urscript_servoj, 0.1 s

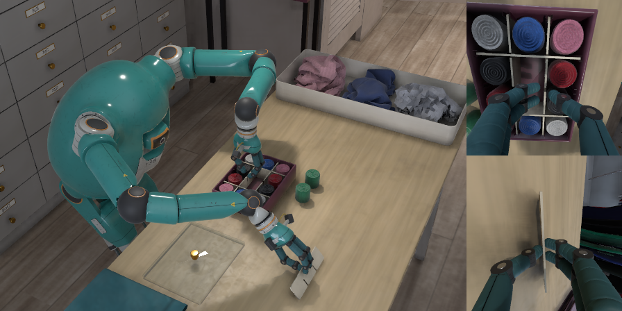R joints 101 64 -78 83 51 -53 65, 754 -269 35, 71 -6 -70, 70 -7 71, 0, tips 0 -10 145, 12 7 147, -12 7 147. L joints 117 43 -73 99 -84 92 -103, 470 9 73, 0 1 -100, -100 10 0, 13, tips 0 15 145, 12 -15 147, -12 -15 147. Torso joints 380. Base. Camera 1045 -1312 1262, -34 71 -62, 91 41 -2
servoj([1.7673, 1.1163, -1.3627, 1.4439, 0.8886, -0.9200, 1.1288]) # right
rq_move(255) # right
set_thumb([0.000, -0.010, 0.145]) # right
set_index([0.012, 0.007, 0.147]) # right
set_middle([-0.012, 0.007, 0.147]) # right
servoj([2.0361, 0.7426, -1.2686, 1.7348, -1.4698, 1.6110, -1.7968]) # left
rq_move(229) # left
set_thumb([0.000, 0.015, 0.145]) # left
set_index([0.012, -0.015, 0.147]) # left
set_middle([-0.012, -0.015, 0.147]) # left
set_torso([0.380])
set_base([0.000, 0.000, 0.0000])

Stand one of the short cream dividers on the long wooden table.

servoj([1.7668, 1.1173, -1.3625, 1.4468, 0.8871, -0.9209, 1.1309]) # right
rq_move(246) # right
set_thumb([0.000, -0.012, 0.145]) # right
set_index([0.012, 0.011, 0.147]) # right
set_middle([-0.012, 0.011, 0.147]) # right
servoj([2.0079, 0.7363, -1.2842, 1.7401, -1.5006, 1.5866, -1.7951]) # left
